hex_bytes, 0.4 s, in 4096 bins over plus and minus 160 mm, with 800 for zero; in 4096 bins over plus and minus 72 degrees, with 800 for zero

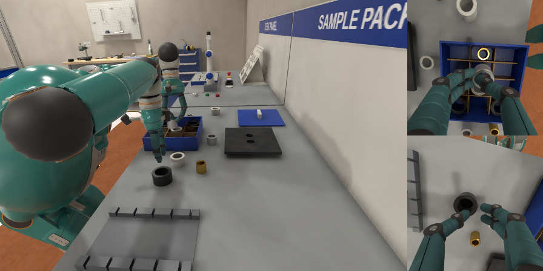R -148 317 548, 0 100 0, -17 0 99, 18, tips 0 -18 145, 12 17 146, -12 17 147. L -123 293 772, 2 98 -18, -100 3 8, 0, tips 0 7 145, 12 -7 146, -12 -7 146. Base. Camera 1247, -2 43 90, 100 5 0

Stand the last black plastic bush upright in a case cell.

7FC80F888800800800DC18008008008008008008008008007D88068FE80D80A7F5FFF800800800800800800800800800800800800
